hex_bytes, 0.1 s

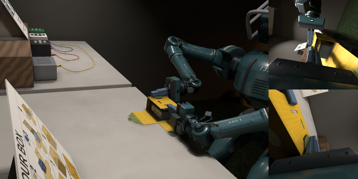R 120 393 994, -91 11 -39, -12 -99 0, 0. L 180 408 898, -40 0 92, 0 100 0, 0. Base. Camera 474, 3 36 93, 100 -9 0

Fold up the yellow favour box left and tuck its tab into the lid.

80B8038007F37FB738FFF800800800800800800FD6800800800
